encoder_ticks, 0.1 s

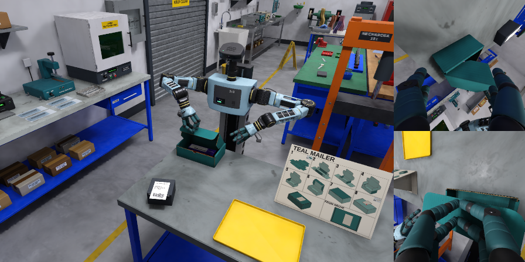R joints 108 33 -96 85 -63 67 -43, 543 -31 213, 14 50 -86, 8 -87 -49, 0, tips 19 -5 129, 19 6 128, -19 2 128, -19 -8 129. L joints 113 99 -120 139 -74 35 12, 406 179 136, 45 -70 -55, 78 1 62, 112, tips 19 67 131, 19 -66 131, -19 -66 131, -19 66 131. Torso joints 625. Base. Camera 1663 538 950, -77 -38 -51, -45 89 2
3280,2427,956,3021,1334,2805,1564,0,19,-5,129,19,6,128,-19,2,128,-19,-8,129,3332,3178,686,3631,1211,2448,2185,112,19,67,131,19,-66,131,-19,-66,131,-19,66,131,625,0,0,2048

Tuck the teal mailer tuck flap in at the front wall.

3242,2385,954,2931,1351,2822,1521,3,19,-10,131,19,10,131,-19,10,131,-19,-10,131,3324,3197,678,3658,1135,2407,2188,112,19,67,131,19,-67,131,-19,-66,130,-19,66,131,625,0,0,2048
